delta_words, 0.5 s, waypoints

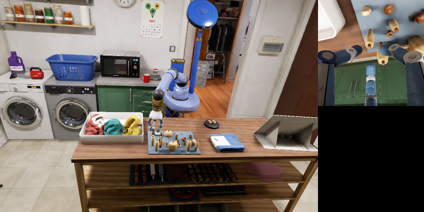R 15 726 1098, -5 99 -14, 79 -4 -61, 36, tips 0 -26 146, 22 13 147, -22 13 146. Base. Camera 860, 3 44 90, 100 -7 0

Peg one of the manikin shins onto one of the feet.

R left 6 down 63 near 4 tipaway 0 open 1t500500500i500500500m500500500 B500500500
